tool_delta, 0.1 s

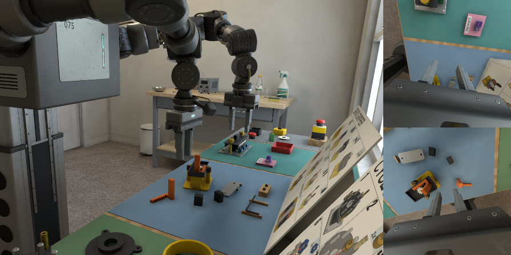R -12 239 718, 0 100 0, -51 0 -86, 28. L 174 211 937, 0 100 0, 84 0 -55, 46. Base. Camera 361, 1 23 97, 100 -4 0

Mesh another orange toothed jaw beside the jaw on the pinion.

R495525507500500520500 L500500500 B500500500
